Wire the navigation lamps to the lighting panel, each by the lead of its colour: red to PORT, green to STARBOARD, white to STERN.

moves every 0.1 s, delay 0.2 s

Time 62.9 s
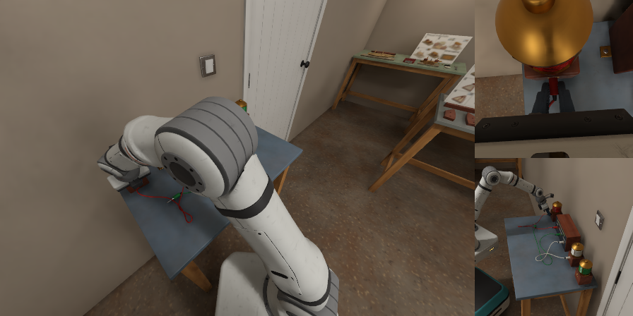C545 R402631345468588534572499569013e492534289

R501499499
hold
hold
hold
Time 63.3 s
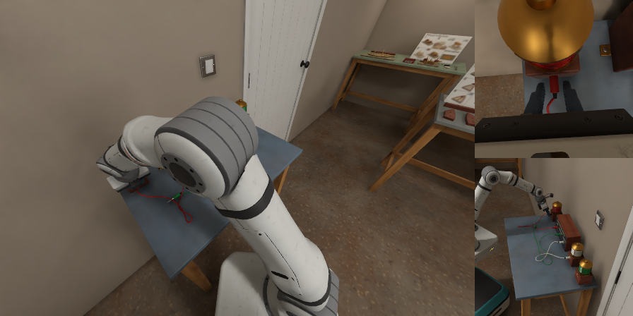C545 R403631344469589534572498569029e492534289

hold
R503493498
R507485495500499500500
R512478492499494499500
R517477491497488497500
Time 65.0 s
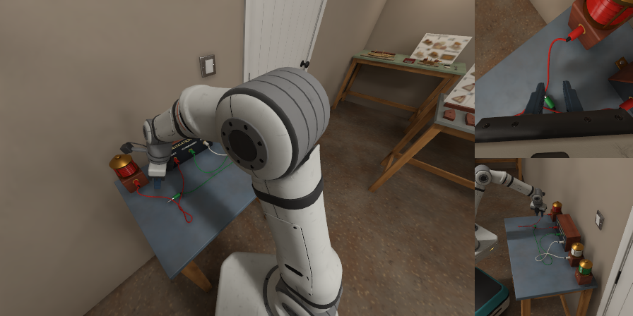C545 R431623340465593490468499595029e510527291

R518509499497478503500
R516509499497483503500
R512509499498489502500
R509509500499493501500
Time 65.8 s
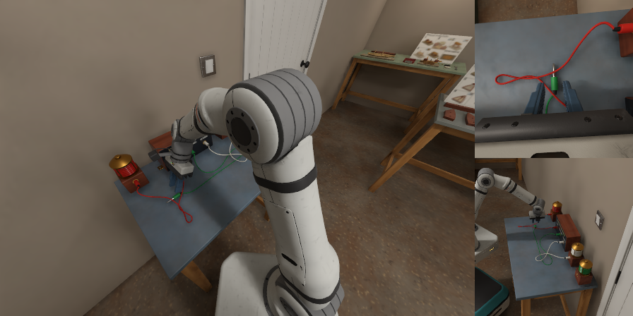C545 R442630340467589469430499571029e511529297

hold
hold
R506502502502502499489
R512504504503504497500
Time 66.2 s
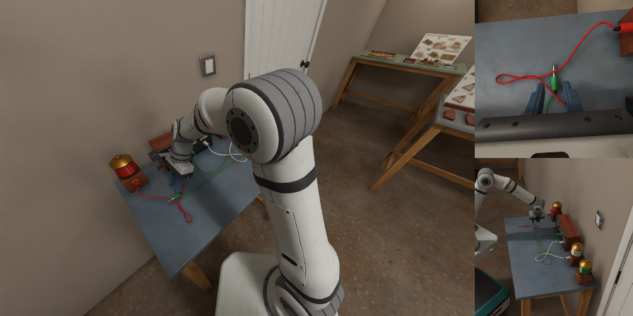C545 R442629340467590470430499572029e511529297

R519507507505507495500
R522510509506508493500
R521513508505508494500
R517515506504507495500
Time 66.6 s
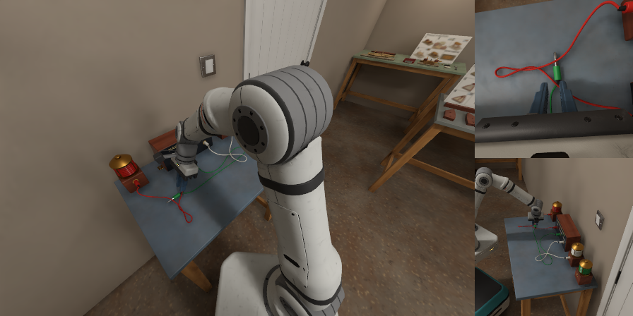C545 R449632343471593478437498577018e513527295

R510518504503505496500
R503518502
R500515500
R500510500
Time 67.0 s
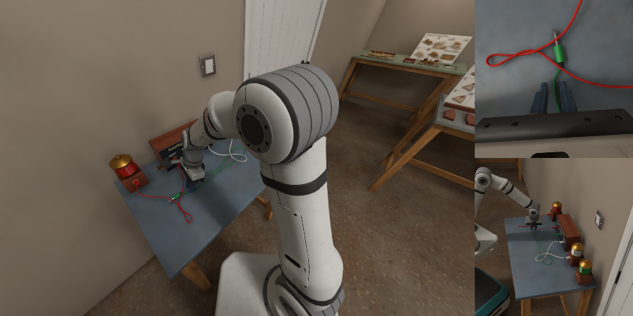C545 R454639345475595484443498582018e513528296

hold
hold
R500500500500500499482
hold
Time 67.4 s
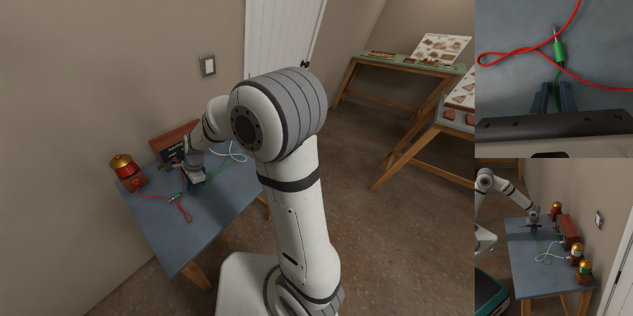C545 R454642345475596484443498582018e512528297

hold
hold
hold
hold
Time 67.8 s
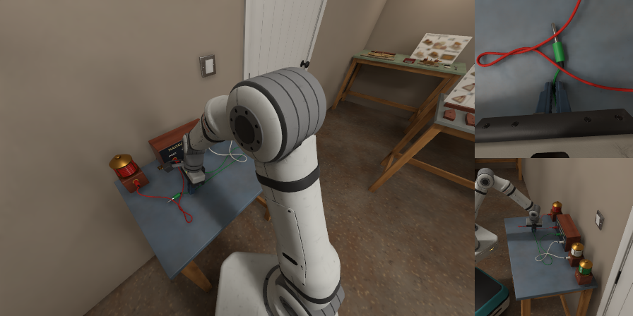C545 R454642345476596484442499582003e512528297

R501500500
R504500502
R507499506500501500500
R512498509500502500500
R515498511
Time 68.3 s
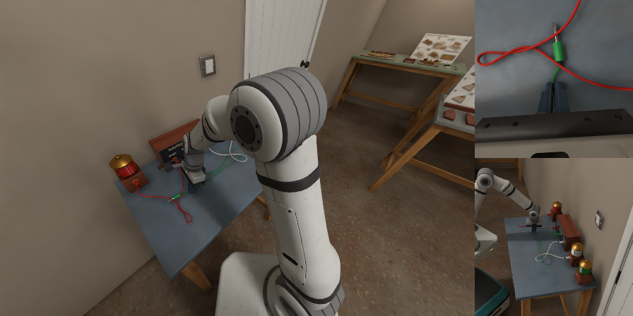C545 R455642346476596484443499582003e512528298

R519498513501502500500
R521498514
R521499513500502500500
R521500512
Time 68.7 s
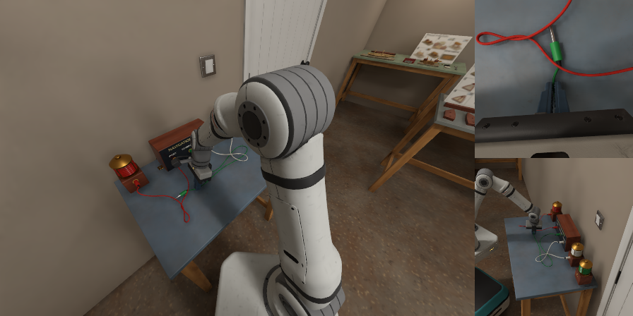C545 R462641350475596486445498584003e516528299

R521500512500501500500
R521500512500502500500
R521500511
R519500510500501499500
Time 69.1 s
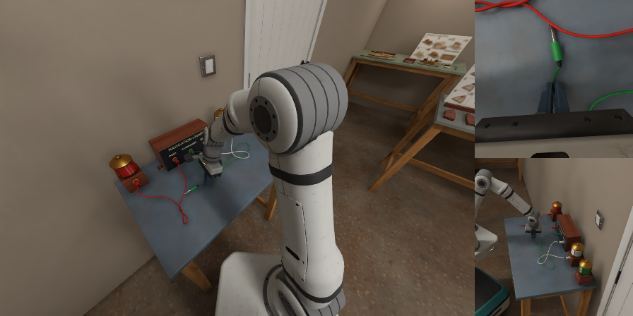C545 R472641356474596486447498585003e520528301

R514500508
R509501506500501500526
R505501503
hold
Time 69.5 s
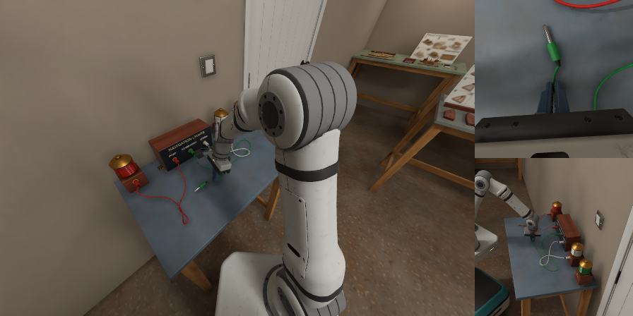C545 R478641360474596486448499586003e522528302

hold
hold
hold
R499498499
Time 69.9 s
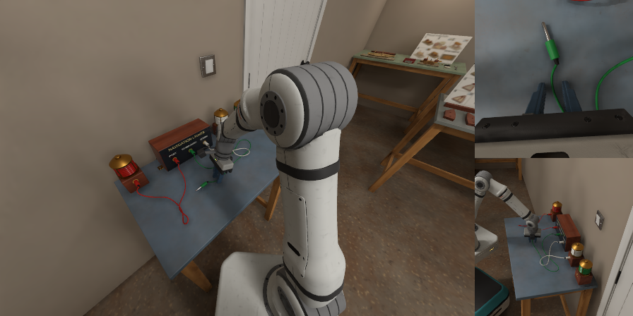C545 R479642360474596486449499586029e522528302

R498492498500500501500
R497485497499500502500
R492478494497500504500
R487475492496500506500
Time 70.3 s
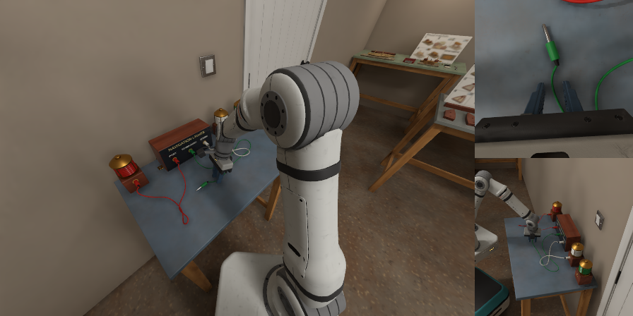C545 R478638359473595486449498586029e523527300

R485478490496500507500
R486484490496500506500
R488490492497500505500
R491494494498500503500
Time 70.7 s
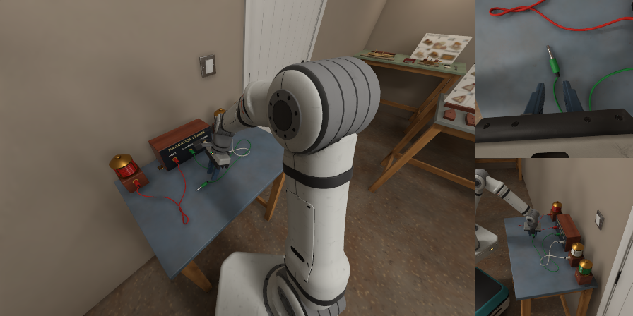C545 R473630356465591480449499586029e524525297

R495497496
hold
hold
hold
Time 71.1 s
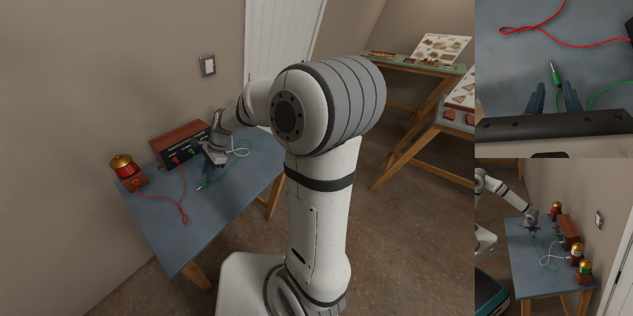C545 R470628354462590479449499586029e524525296

R498502499500496501500
R496505499500491501500
R493510499500487500500
R492514498500485500500
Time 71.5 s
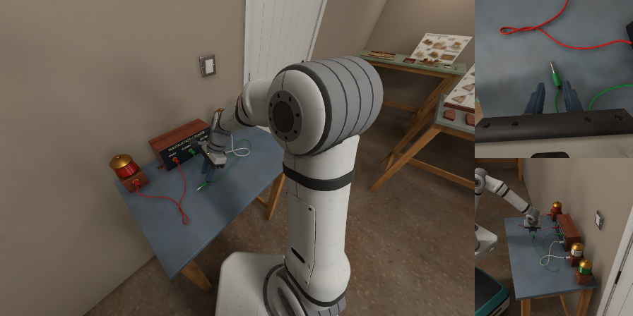C545 R469629354463590477444498583029e523526297

R493517498500487500500
R496520499500490500500
R499519500500494500500
R500517501
